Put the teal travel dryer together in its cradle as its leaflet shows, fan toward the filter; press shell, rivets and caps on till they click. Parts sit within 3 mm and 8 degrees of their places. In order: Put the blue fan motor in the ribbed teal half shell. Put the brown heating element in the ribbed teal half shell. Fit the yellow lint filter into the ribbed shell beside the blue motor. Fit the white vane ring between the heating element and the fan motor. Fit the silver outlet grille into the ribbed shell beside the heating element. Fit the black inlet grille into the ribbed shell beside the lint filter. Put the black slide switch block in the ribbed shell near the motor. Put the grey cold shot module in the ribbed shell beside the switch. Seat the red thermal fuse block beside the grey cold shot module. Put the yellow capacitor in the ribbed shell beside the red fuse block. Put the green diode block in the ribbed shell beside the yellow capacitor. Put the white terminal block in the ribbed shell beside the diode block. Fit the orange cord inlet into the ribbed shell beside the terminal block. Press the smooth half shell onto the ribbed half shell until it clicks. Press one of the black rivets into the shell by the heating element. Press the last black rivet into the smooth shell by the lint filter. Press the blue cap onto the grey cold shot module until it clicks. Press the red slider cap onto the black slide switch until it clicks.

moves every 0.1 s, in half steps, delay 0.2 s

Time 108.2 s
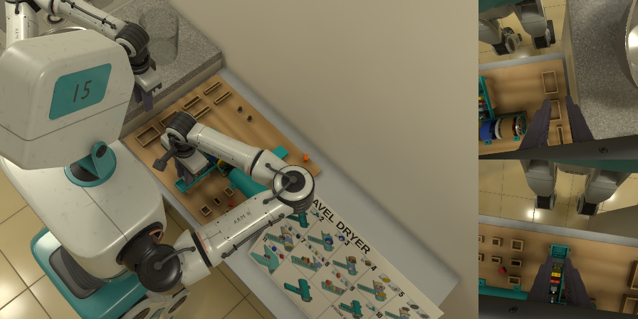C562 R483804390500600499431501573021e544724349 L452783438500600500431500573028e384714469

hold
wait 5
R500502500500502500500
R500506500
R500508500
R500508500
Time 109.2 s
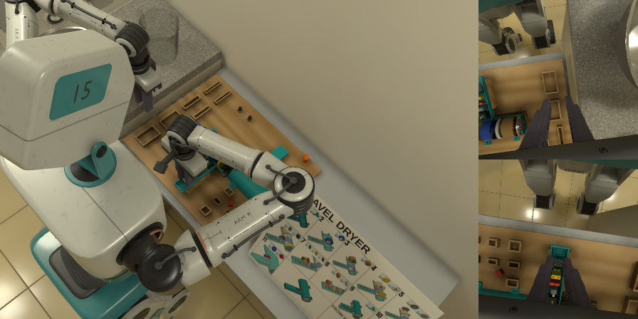C562 R483806390500600499432501573021e544725349 L452783438500600500431500573028e384714469

R500508500
R500508500
hold
hold
hold
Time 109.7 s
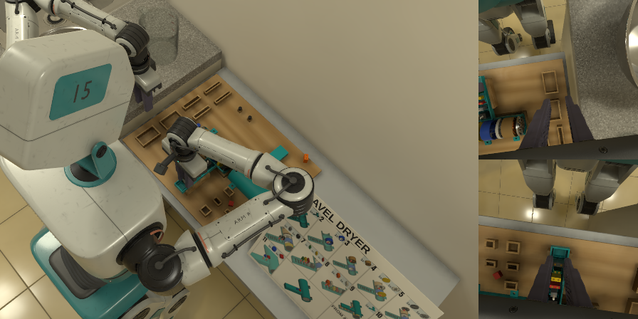C562 R483808390500600499432501573021e544727349 L452783438500600500431500573028e384714469

R500500500500500500514
R500500500500500500513
hold
hold
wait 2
R500488500
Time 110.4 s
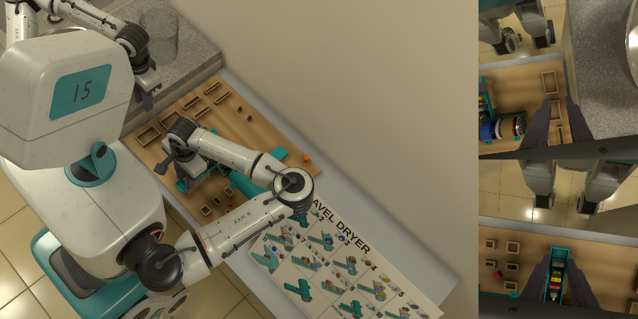C562 R483808390500600499432501573034e544727349 L452783438500600500431500573028e384714469

R503468501
R523456507
R551458514e516474465
R574470521
R588486526
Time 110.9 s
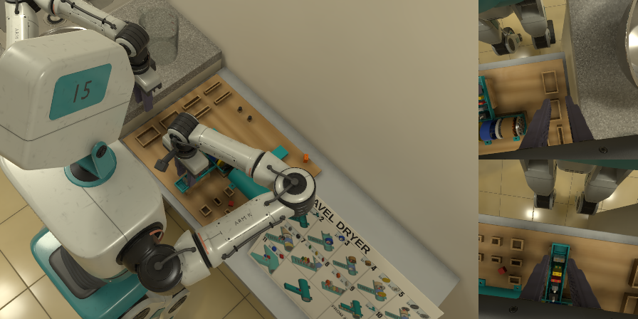C562 R485803391500600499432500573034e545724347 L452783438500600500431500573028e384714469

R591498526500504500500
R586502525502514496500
R577500523504522495500
R569500521505528492500
R565500519505532492500
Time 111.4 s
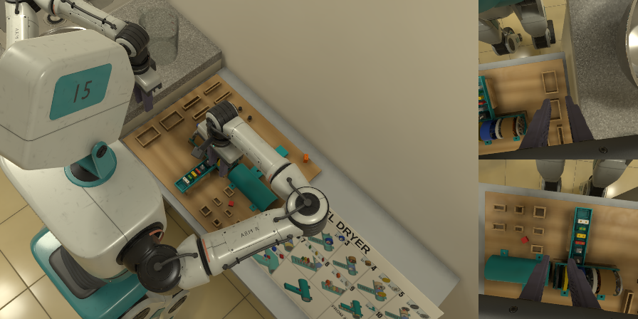C562 R508799397500600500435500576034e550723336 L452783438500600500431500573028e384714469

R565500519505532492500
R565500519504532491500e500490496
R565500519504532491500
R564498520504532491500
R565500519502532492500
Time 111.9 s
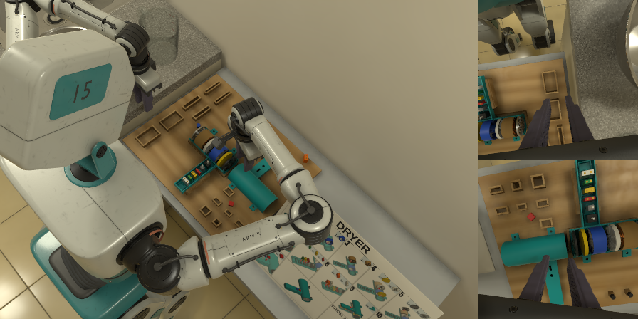C562 R526799403507600502460500592034e551723333 L452784438500600500431500573028e384714469

R565500519502530492500
R564500517502530492500
R566500516501532490500
R566500516501532490500
R570500518500526493500
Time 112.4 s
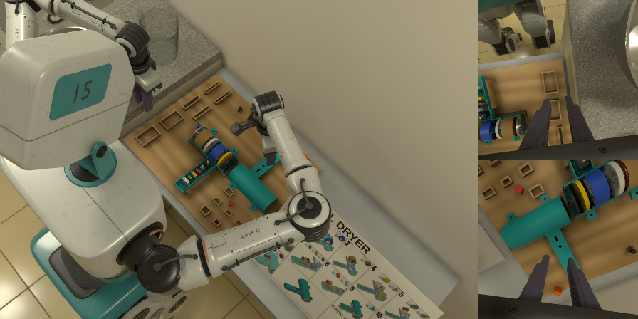C562 R544799408515599501489500599034e551723334 L452783438500600500431500573028e384714469

R579500522501518495500
R580508524
R574520521501502497500
R553530517
R529532508
